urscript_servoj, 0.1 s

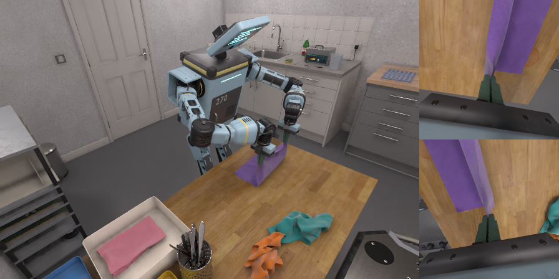R joints 90 34 -92 102 80 -84 -22, 437 -141 912, -5 0 -100, 100 0 -5, 2. L joints 80 34 -82 103 73 -91 -23, 426 141 899, -5 0 -100, -100 0 5, 2. Torso joints 492. Base. Camera 912 -960 1651, -60 59 -54, 72 69 -4
servoj([1.5674, 0.5943, -1.5993, 1.7756, 1.3879, -1.4727, -0.3768]) # right
rq_move(251) # right
servoj([1.3955, 0.5961, -1.4249, 1.8022, 1.2686, -1.5809, -0.3929]) # left
rq_move(251) # left
set_torso([0.492])
set_base([0.000, 0.000, 0.0000])

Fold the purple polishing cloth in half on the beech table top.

servoj([1.5537, 0.6165, -1.6050, 1.8469, 1.3683, -1.4723, -0.3264]) # right
rq_move(255) # right
servoj([1.3733, 0.6172, -1.4330, 1.8616, 1.2496, -1.5769, -0.3541]) # left
rq_move(255) # left
